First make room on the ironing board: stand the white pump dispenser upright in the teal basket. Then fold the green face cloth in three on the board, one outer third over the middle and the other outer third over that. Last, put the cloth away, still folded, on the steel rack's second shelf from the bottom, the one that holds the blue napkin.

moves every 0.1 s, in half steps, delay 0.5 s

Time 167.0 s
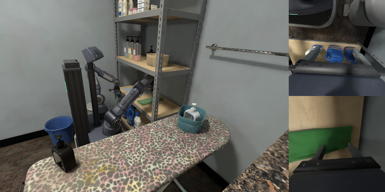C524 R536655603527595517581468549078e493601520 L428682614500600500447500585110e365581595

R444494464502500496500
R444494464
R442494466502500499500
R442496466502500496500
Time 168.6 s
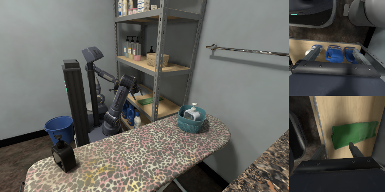C524 R490651575534592521578460548080e472580487 L428682614500600500447500585110e365581595

R452482462491492513500
R459480465493492512500
R466482469494494509500
R473486477495496508500
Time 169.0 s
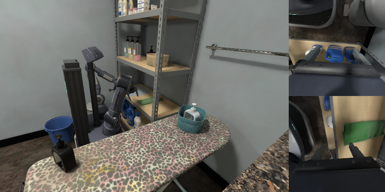C524 R479650567529594518580466550080e468578480 L428682614500600500447500585110e365581595

R484492486496498505500
hold
hold
hold
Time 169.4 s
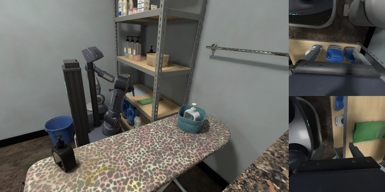C524 R470646559520597514580475555080e464578474 L428682614500600500447500585110e365581595

hold
hold
hold
hold
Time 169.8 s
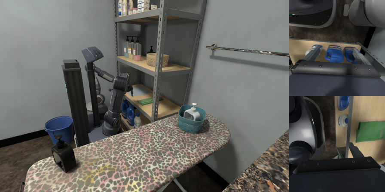C524 R467645556517598512579479557080e463578472 L428682614500600500447500585110e365581595

hold
hold
hold
hold
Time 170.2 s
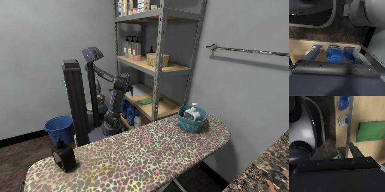C524 R467645557517598512580479557080e463578472 L428682614500600500447500585110e365581595

hold
hold
hold
hold
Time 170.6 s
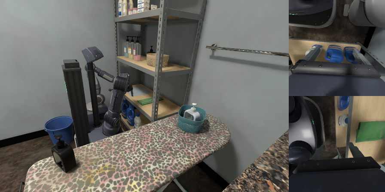C524 R467645557517598512580479557080e463578472 L428682614500600500447500585110e365581595

done
